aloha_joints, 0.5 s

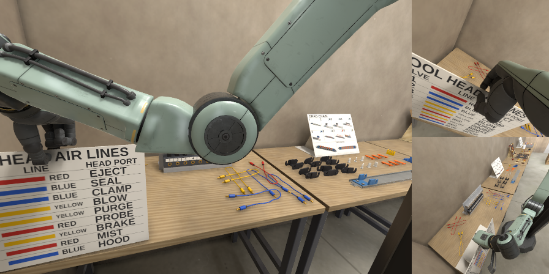R joints -30 30 80 -42 -99 72, 678 189 275, 7 -5 -100, 61 -79 8, 0, tips 22 45 127, 25 63 131, 8 54 76, -14 52 67. Torso joints 831. Base. Camera 182 386 491, 41 -85 -32, -89 -45 6
[-0.525, 0.522, 1.399, -0.725, -1.727, 1.256, 0.00, 0.022, 0.045, 0.127, 0.025, 0.063, 0.131, 0.008, 0.054, 0.076, -0.014, 0.052, 0.067, 0.831, 0.000, 0.000, 0.000]

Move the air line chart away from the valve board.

[-0.379, 0.592, 1.263, -0.532, -1.660, 1.194, 0.00, 0.024, 0.055, 0.123, 0.027, 0.053, 0.125, 0.008, 0.054, 0.076, -0.014, 0.052, 0.067, 0.830, 0.000, 0.000, 0.000]
